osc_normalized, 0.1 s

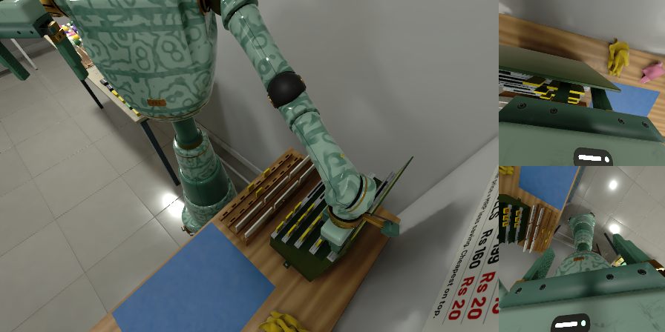R 343 -64 714, 0 0 -100, 0 -100 0, 110. L 549 541 374, 16 18 -97, 74 -67 0, 35. Base. Camera 728 337 959, -57 -4 -82, -3 100 -3

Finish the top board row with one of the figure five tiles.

[0.000, 0.000, 0.000, 0.000, 0.000, 0.000, -1.00, -0.004, 0.001, -0.001, 0.000, 0.000, 0.000, 0.55, 0.000, 0.000, 0.000]
